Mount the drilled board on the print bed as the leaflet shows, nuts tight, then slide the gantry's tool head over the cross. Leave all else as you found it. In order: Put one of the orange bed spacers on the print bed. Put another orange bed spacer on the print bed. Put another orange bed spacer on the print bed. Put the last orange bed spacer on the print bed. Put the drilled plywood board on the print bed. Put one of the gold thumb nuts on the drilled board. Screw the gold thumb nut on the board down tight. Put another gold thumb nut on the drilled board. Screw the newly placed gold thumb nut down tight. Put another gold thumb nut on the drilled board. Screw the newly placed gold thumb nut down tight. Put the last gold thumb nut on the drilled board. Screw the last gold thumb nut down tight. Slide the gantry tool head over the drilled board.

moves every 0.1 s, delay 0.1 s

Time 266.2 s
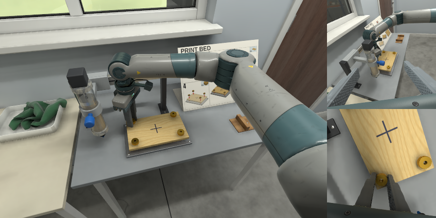C544 R466632364499600500471500404027e551561355 L406546297571544555562500421110e339587216 E486544

R501499500500513500500
R501499500500535500500
R501499500500555500500
R501499500500567500500
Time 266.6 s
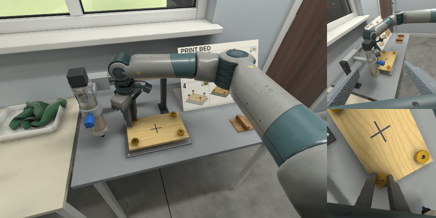C544 R466632364500600500450500413027e551561354 L406546297571544555562500421110e339587216 E486544

R501499500500570501500
R501499500500571501500
R501499500500572501500
R501499500499572501500
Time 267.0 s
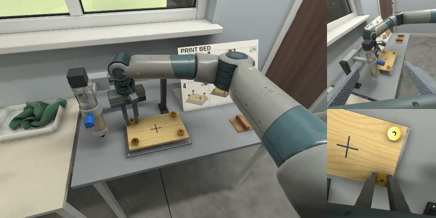C544 R466632364500600501406500466027e551563354 L406546297571544555562500421110e339587216 E486544

R501499500499572501500
R501499500500571501500
R501499500500559501500
R501499500500537501500
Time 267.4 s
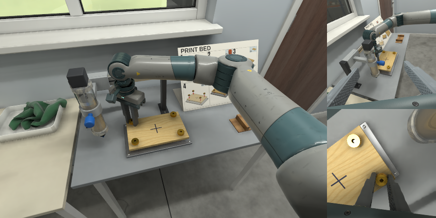C544 R466632364500600500417500556027e551565354 L406546297571544555562500421110e339587216 E486544

hold
hold
hold
hold
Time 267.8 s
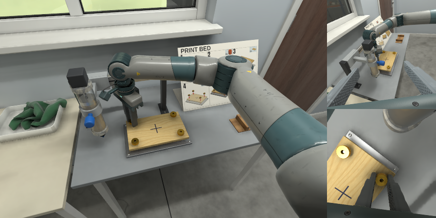C544 R466632364500600500432500573027e551565354 L406546297571544555562500421110e339587216 E486544

R501499500500500501510
R501499500500500501509
hold
hold
R501499499501496500500
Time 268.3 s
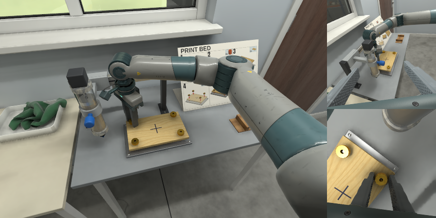C544 R466632365499600500432500573036e551566354 L406546297571544555562500421110e339587216 E486544

R501499499501476500500
R501499499501454500500
R501499499500438500500
R501499499500431500500
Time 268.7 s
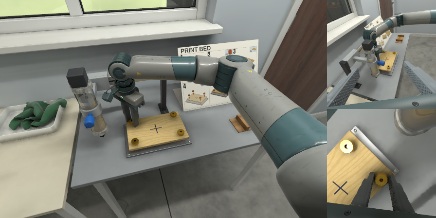C544 R466632365499600501422499563036e551565354 L406546297571544555562500421110e339587216 E486544

R501498500501430500500
R501498500501429500500
R501499499501429499500
R501499499501429499500
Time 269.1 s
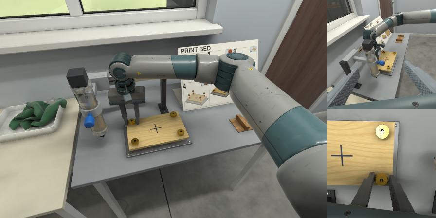C544 R466632365499600500402499478036e552563354 L406546297571544555562500421110e339587216 E486544

R501499499501429499500
R501499499500433500500
R501499499500452500500
R501499500500474500500
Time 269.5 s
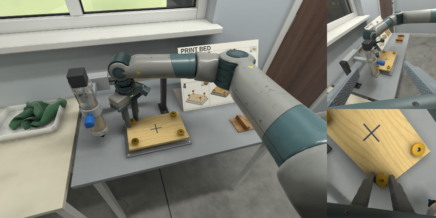C544 R466632364500600501442500419036e551561354 L406546297571544555562500421110e339587216 E486544

hold
R501499500500498500464
hold
hold
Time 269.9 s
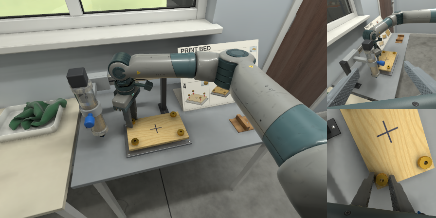C544 R466632365500600500471500404034e551561354 L406546297571544555562500421110e339587216 E486544

hold
R501499500500504500500
R501499500500524500500
R501499500500546500500
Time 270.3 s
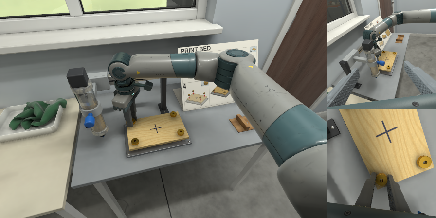C544 R466632364500600500468500405027e551561355 L406546297571544555562500421110e339587216 E486544

R501499500500563500500
R501499500500569500500
R501499500500571501500
R501499500500571501500
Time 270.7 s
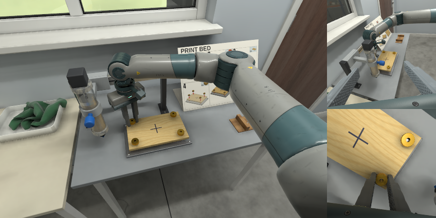C544 R466632364500600500415500447027e551562354 L406546297571544555562500421110e339587216 E486544

R501499500500572501500
R501499500500572501500
R501499500500572501500
R501499500500567501500
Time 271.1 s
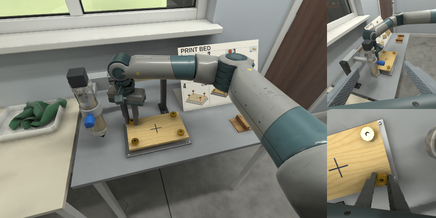C544 R466632364500600501404500528027e551564354 L406546297571544555562500421110e339587216 E486544

R501499500500548501500
hold
R501499500500509501500
hold
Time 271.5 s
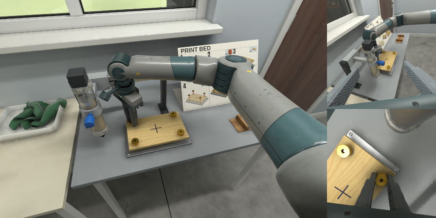C544 R466632364500600500431500572027e551565354 L406546297571544555562500421110e339587216 E486544

hold
hold
R501499500500499501510
R501499500500499501509
hold
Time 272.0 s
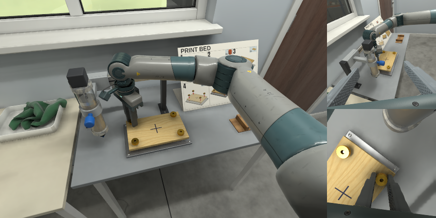C544 R466632365500600500432500573037e551565354 L406546297571544555562500421110e339587216 E486544

hold
R501499498500488500500
R501499499501466500500
R501499499501445500500
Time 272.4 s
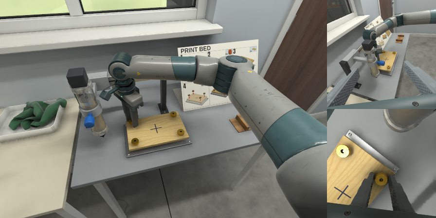C544 R466632365499600500429500571036e551565354 L406546297571544555562500421110e339587216 E486544

R501499499501433500500
R501499499500430500500
R501498500500429500500
R501498500501429500500
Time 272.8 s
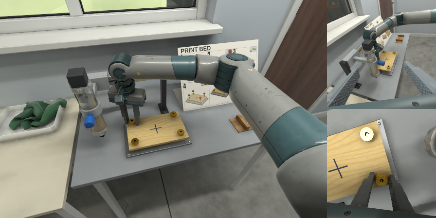C544 R466632364499600500400499509036e551564354 L406546297571544555562500421110e339587216 E486544

R501499500501429500500
R501499499501429499500
R501499499501429499500
R501499499501442500500
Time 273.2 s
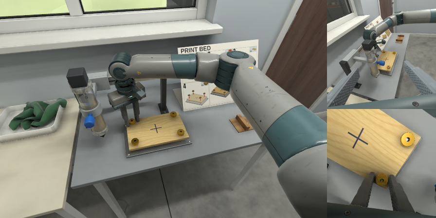C544 R466632365499600500426500432036e551562354 L406546297571544555562500421110e339587216 E486544

R501499499500464500500
R501499500500484500500
R501499500
R501499499500499500464
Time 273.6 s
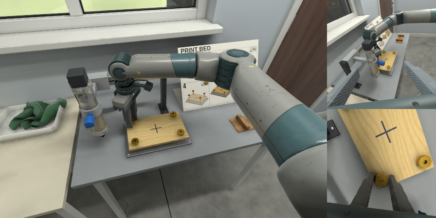C544 R466632364499600500470500405036e551561354 L406546297571544555562500421110e339587216 E486544

R501499499
hold
hold
R501499500500513500500
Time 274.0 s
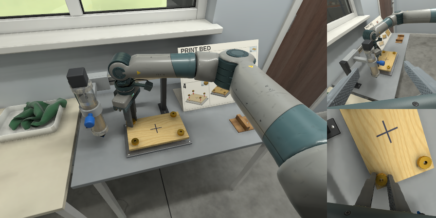C544 R466632364500600500471500404027e551561354 L406546297571544555562500421110e339587216 E486544

R501499500500535500500
R501499500500556500500
R501499500500567500500
R501499500500570501500
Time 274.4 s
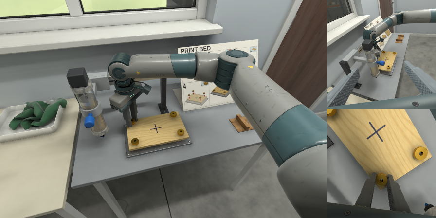C544 R466632364500600500450500413027e551562354 L406546297571544555562500421110e339587216 E486544

R501499500500571501500
R501499500500571501500
R501499500500571501500
R501499500500571501500
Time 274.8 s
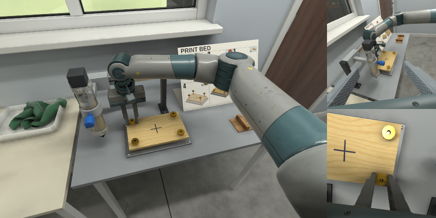C544 R466632364500600501401500486027e551563354 L406546297571544555562500421110e339587216 E486544

R501499500500571501500e499502500
R501499500500559501500
R501499500500537501500
hold
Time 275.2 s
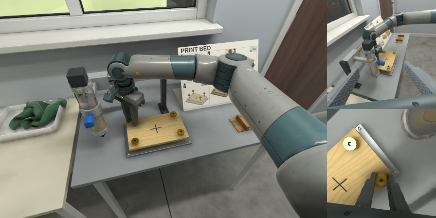C544 R466631364500600500422500562027e551564354 L406546297571544555562500421110e339586216 E486544

hold
hold
R501499500500500501500
R501499500500500501510
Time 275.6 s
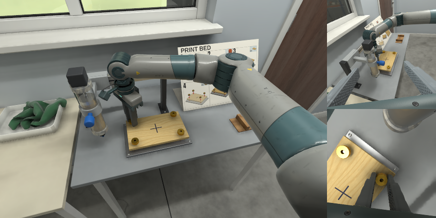C544 R466631364500600500431500573027e551564354 L406546297571544556562500421110e339586216 E486544

R501499500500500501509
hold
hold
R501498499500496500500
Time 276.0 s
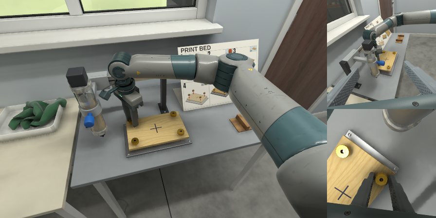C544 R466631365500600500432500573036e551564354 L406546297571544555562500421110e339586216 E486544

R501498499500476500500
R501499499501454500500
R501499499501438500500
R501499499501431500500
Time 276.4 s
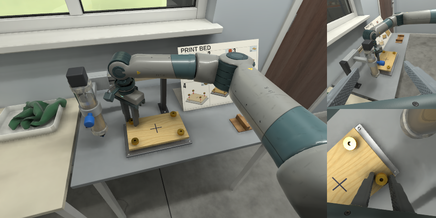C544 R466631364500600501412499548036e551563354 L406546297571544555562500421110e339586216 E486544

R501499499500430500500
R501500499500429500500
R501499499500429500500
R501499500501429500500
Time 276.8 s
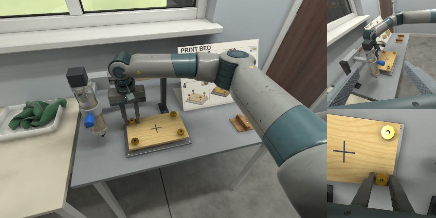C544 R466631364499600500402499478036e551562354 L406546297571544555562500421110e339586216 E486544

R501499500501429500500
R501499500501433499500
R501499499501452499500
hold
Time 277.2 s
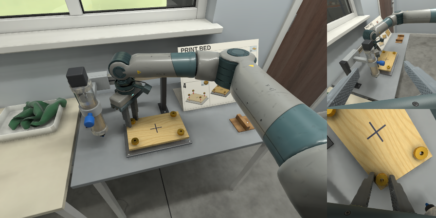C544 R466631365499600500458500409036e551561354 L406546297571544555562500421110e339586216 E486544

R501499499500491500500
R501499499500498500464
hold
hold
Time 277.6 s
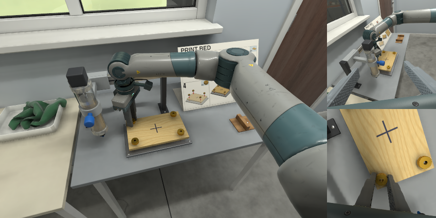C544 R466631364500600500471500404027e551560355 L406546297571544555562500421110e339586216 E486544

hold
R501499500500504500500
R501499500500523500500
R501499500500546500500
R501499500500562501500
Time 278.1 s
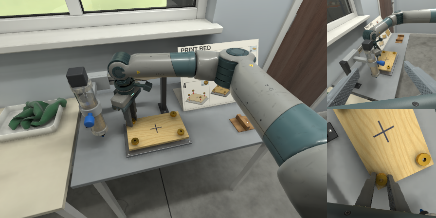C544 R466631364500600500458500409027e551560355 L406546297571544555562500421110e339586216 E486544

R501499500500569501500
R501499500500570501500
R501499500500571501500
R501499500500571501500
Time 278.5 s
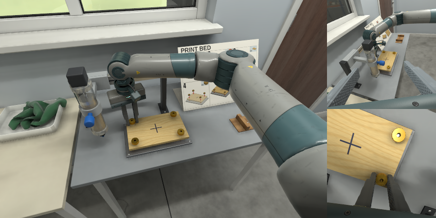C544 R466631364500600501406500466027e551561354 L406546297571544555562500421110e339586216 E486544

R501499500500571501500
R501499500500571501500
R501499500500567501500
R501499500500548501500
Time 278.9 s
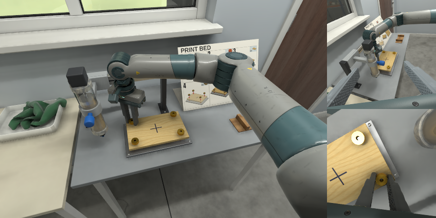C544 R466631364500600500412500547027e551563354 L406546297571544555562500421110e339586216 E486544

R501499500500526501500
hold
hold
hold
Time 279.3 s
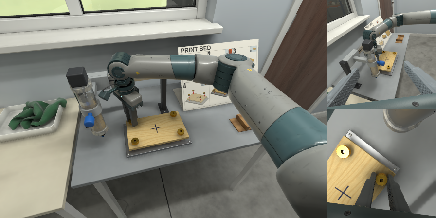C544 R466631364500600500431500573027e551564354 L406546297571544556562500421110e339586216 E486544

hold
R501499500500500501510
R501499500500500501509
hold
hold
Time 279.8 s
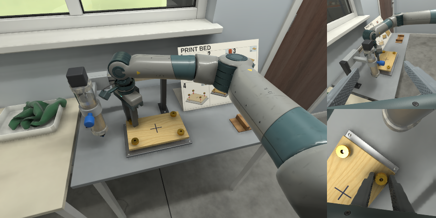C544 R466631365500600500432500573036e551564354 L406546297571544555562500421110e339586216 E486544

R501499499501487500500
R501499499501465500500
R501499499501445500500
R501498499500433500500
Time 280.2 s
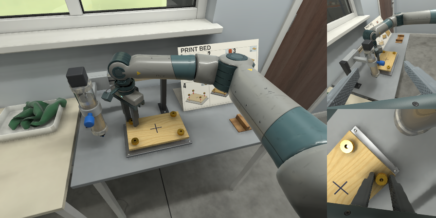C544 R466631364500600501417499556036e551564354 L406546297571544555562500421110e339586216 E486544

R501499499500430500500
R501499499500429500500
R501499499500429500500
R501499499501429500500
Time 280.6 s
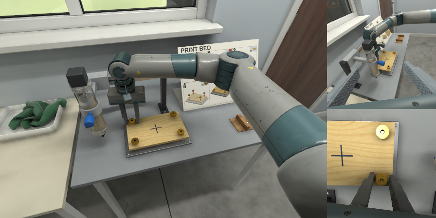C544 R466631364499600500402499478036e551562354 L406546297571544555562500421110e339586216 E486544

R501499500501429500500
R501499500501429500500
R501499500501442499500
R501499499501464499500
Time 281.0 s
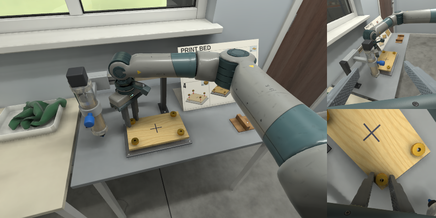C544 R466631365499600500450500413036e551561354 L406546297571544555562500421110e339586216 E486544

R501499499500484500500
hold
R501499499500499500464
hold
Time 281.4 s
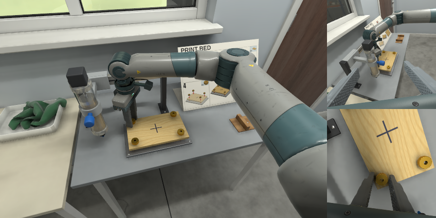C544 R466631365499600500471500404034e551560355 L406546297571544555562500421110e339586216 E486544

hold
hold
R501499500500513500500
R501499500500535500500
R501499500500555500500
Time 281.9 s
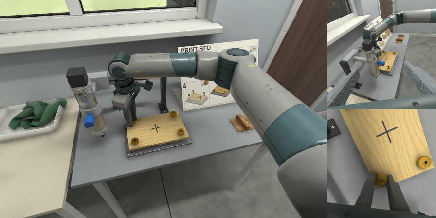C544 R466631364500600500468500405027e551560354 L406546297571544555562500421110e339586216 E486544

R501499500500566500500
R501499500500570501500
R501499500500571501500
R501499500500571501500
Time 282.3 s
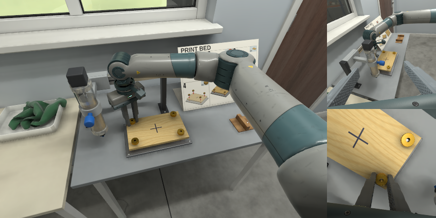C544 R466631364500600500415500448027e551562354 L406546297571544555562500421110e339586216 E486544

R501499500500571501500
R501499500500571501500
R501499500500571501500
R501499500500559501500
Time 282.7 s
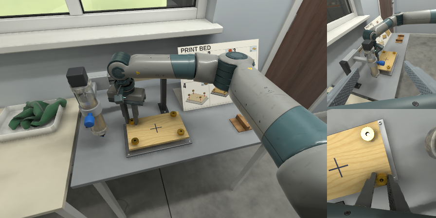C544 R466631364500600501404500528027e551563354 L406546297571544555562500421110e339586216 E486544

R501499500500537501500
hold
hold
hold
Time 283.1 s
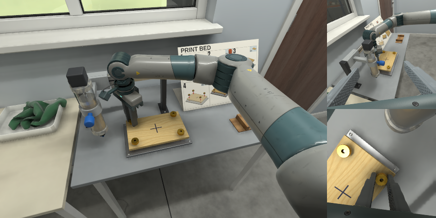C544 R466631364500600500431500572027e551564354 L406546297571544555562500421110e339586216 E486544

hold
R501499500500500501510
R501499500500500501509
hold
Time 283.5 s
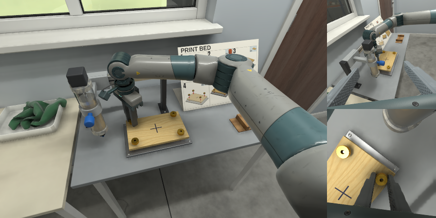C544 R466631365500600500432500573037e551564354 L406546297571544555562500421110e339586216 E486544

hold
R501499499500496500500
R501499499500476500500
R501499499501454500500
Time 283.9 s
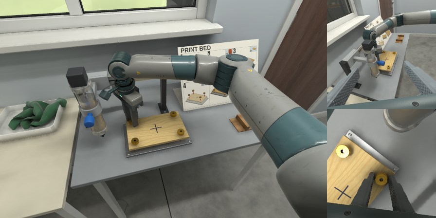C544 R466631365500600500430500571036e551564354 L406546297571544555562500421110e339586216 E486544

R501499499501438500500
R501498499501431500500
R501498499500430500500
R501499499500429500500
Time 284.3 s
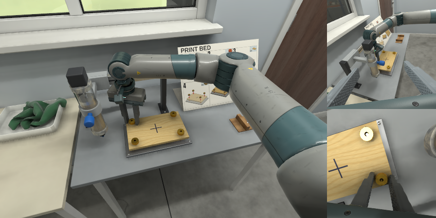C544 R466631364499600501400499509036e551563354 L406546297571544555562500421110e339586216 E486544

R501500499500429500500
R501500500501429500500
R501499500501429500500
R501498500501433500500
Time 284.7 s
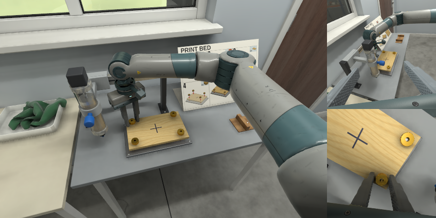C544 R466631364499600500426500433036e551562354 L406546297571544555562500421110e339586216 E486544

R501498499501452499500
hold
R501499499500491500500
R501500499500498500464
